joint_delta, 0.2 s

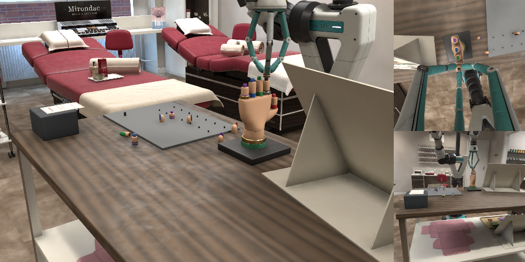R joints 141 20 -111 105 -51 78 28, 391 42 1080, 2 1 -100, -71 -71 -2, 12, tips 0 -14 198, 10 6 198, -10 6 198. Torso joints 280. Base. Camera 1196 757 1285, -59 -74 -33, -78 63 -2

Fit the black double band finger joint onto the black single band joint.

R499500499502499498502488t500511497i486491494m514492494 B500500500
